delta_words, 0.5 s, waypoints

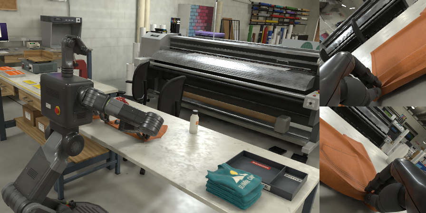R -57 750 1653, 29 90 33, 59 -44 68, 0, tips 16 39 125, 22 53 126, 2 50 127, -13 47 122, -28 49 109. L -333 750 1897, 29 90 33, -59 44 -68, 0, tips 16 -39 124, 23 -52 126, 5 -49 125, -13 -47 122, -28 -49 109. Base. Camera 778, 2 31 95, 100 -6 0

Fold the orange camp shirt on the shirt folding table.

R cw 1 open 32t499485499i499516499m502520498r501522500l500520500 L down 1 near 1 tipaway 0 open 32t499515500i499482499m499480500r500480500l500480500 B500500500
